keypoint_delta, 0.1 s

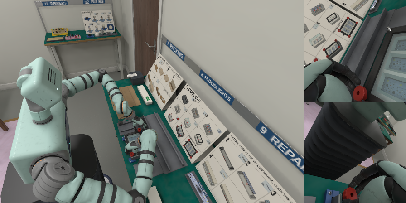R -84 862 504, 0 100 0, -98 0 21, 19, tips 13 23 104, 18 55 105, 4 54 105. L -52 862 680, 0 100 0, -100 0 9, 31, tips 13 -18 105, 18 -61 105, 3 -62 105. Base. Camera 920, 3 67 74, 100 -4 0

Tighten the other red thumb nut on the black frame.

R498500501485501497518501504t501510498i499495499m500497499 L501500499509500489488500514t500494500i499504501m500506500 B500500500
